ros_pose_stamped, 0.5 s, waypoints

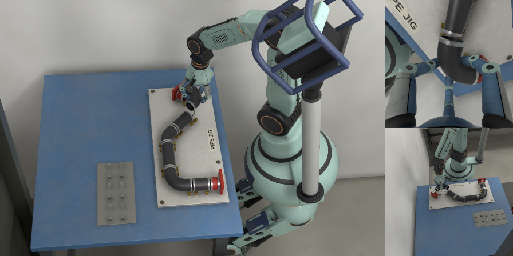R 209 -177 946, 0 0 -100, 49 -87 0, 43, tips 0 -27 145, 31 17 147, -22 13 146. Camera 437 1238 2453, -10 -64 -76, -99 11 4
pose: {position: {x: 0.2092, y: -0.1771, z: 0.9456}, orientation: {x: -0.967, y: -0.256, z: 0.000, w: 0.001}}
gripper: {position: 0.0426}
thumb: {thumb_x: 0.0000, thumb_y: -0.0270, thumb_z: 0.1454}
index: {index_x: 0.0309, index_y: 0.0173, index_z: 0.1471}
middle: {middle_x: -0.0217, middle_y: 0.0135, middle_z: 0.1457}

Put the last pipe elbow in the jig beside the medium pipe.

pose: {position: {x: 0.2086, y: -0.1776, z: 0.9398}, orientation: {x: -0.970, y: -0.243, z: -0.010, w: -0.013}}
gripper: {position: 0.0275}
thumb: {thumb_x: 0.0005, thumb_y: -0.0195, thumb_z: 0.1426}
index: {index_x: 0.0107, index_y: 0.0054, index_z: 0.1391}
middle: {middle_x: -0.0092, middle_y: 0.0133, middle_z: 0.1409}
